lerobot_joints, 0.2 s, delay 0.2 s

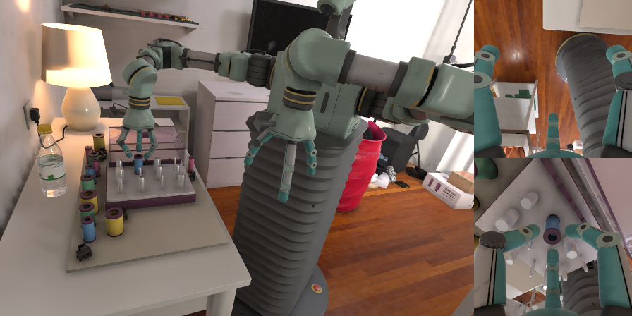R joints 89 70 -95 112 -126 102 22, 428 -391 125, 2 -2 -100, -98 20 -3, 39, tips 0 -29 146, 24 13 146, -23 13 146. L joints 106 28 -90 108 -112 113 -47, 443 93 268, 0 0 -100, 0 -100 0, 142, tips 0 82 147, 71 -41 147, -71 -41 147. Torso joints 330. Base. Camera 950 280 553, -77 -46 -45, -56 81 14
{"right_j1.pos": 89.3, "right_j2.pos": 69.9, "right_j3.pos": -94.8, "right_j4.pos": 112.2, "right_j5.pos": -126.1, "right_j6.pos": 102.3, "right_j7.pos": 22.4, "right_grip.pos": 28, "right_thumb_x.pos": 0.0, "right_thumb_y.pos": -28.6, "right_thumb_z.pos": 146.1, "right_index_x.pos": 24.2, "right_index_y.pos": 13.4, "right_index_z.pos": 146.3, "right_middle_x.pos": -23.5, "right_middle_y.pos": 13.3, "right_middle_z.pos": 146.2, "left_j1.pos": 105.8, "left_j2.pos": 28.1, "left_j3.pos": -89.9, "left_j4.pos": 108.2, "left_j5.pos": -111.9, "left_j6.pos": 113.5, "left_j7.pos": -46.9, "left_grip.pos": 100, "left_thumb_x.pos": 0.0, "left_thumb_y.pos": 82.0, "left_thumb_z.pos": 146.6, "left_index_x.pos": 71.1, "left_index_y.pos": -41.0, "left_index_z.pos": 146.5, "left_middle_x.pos": -71.1, "left_middle_y.pos": -41.0, "left_middle_z.pos": 146.5, "t1.pos": 329.5, "forward.pos": 0.0, "left.pos": 0.0, "turn_left.pos": 0.0}

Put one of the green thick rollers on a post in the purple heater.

{"right_j1.pos": 92.7, "right_j2.pos": 71.6, "right_j3.pos": -95.2, "right_j4.pos": 98.7, "right_j5.pos": -124.1, "right_j6.pos": 105.1, "right_j7.pos": 6.1, "right_grip.pos": 33, "right_thumb_x.pos": 0.0, "right_thumb_y.pos": -31.6, "right_thumb_z.pos": 146.1, "right_index_x.pos": 27.5, "right_index_y.pos": 15.7, "right_index_z.pos": 146.2, "right_middle_x.pos": -26.1, "right_middle_y.pos": 14.7, "right_middle_z.pos": 146.2, "left_j1.pos": 105.8, "left_j2.pos": 28.0, "left_j3.pos": -89.9, "left_j4.pos": 108.1, "left_j5.pos": -111.9, "left_j6.pos": 113.5, "left_j7.pos": -46.9, "left_grip.pos": 100, "left_thumb_x.pos": 0.0, "left_thumb_y.pos": 82.0, "left_thumb_z.pos": 146.6, "left_index_x.pos": 71.1, "left_index_y.pos": -41.0, "left_index_z.pos": 146.5, "left_middle_x.pos": -71.1, "left_middle_y.pos": -41.0, "left_middle_z.pos": 146.5, "t1.pos": 329.5, "forward.pos": 0.0, "left.pos": 0.0, "turn_left.pos": 0.0}
